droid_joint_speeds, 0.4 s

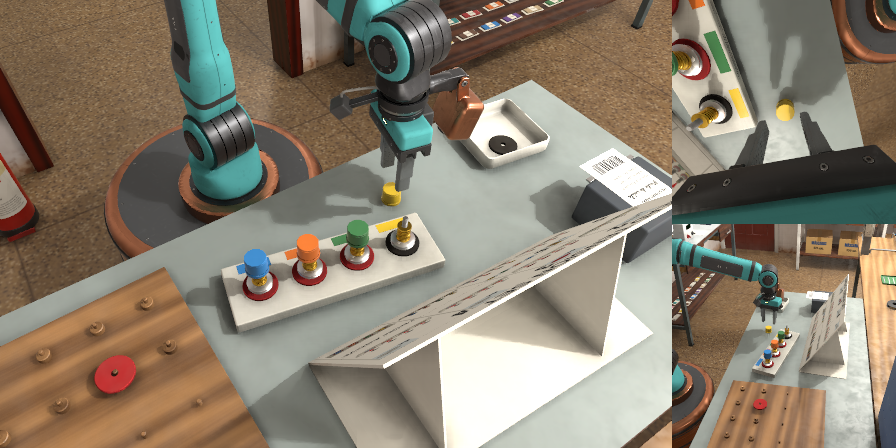R joints 14 -3 109 0 74 -68, 599 -135 66, 0 0 -100, -81 59 0, 45. Camera 866 -693 664, -36 54 -76, 83 55 -1

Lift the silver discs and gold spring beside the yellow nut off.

[0.20, 0.26, -0.36, 0.00, 0.10, -0.20, 0.58]
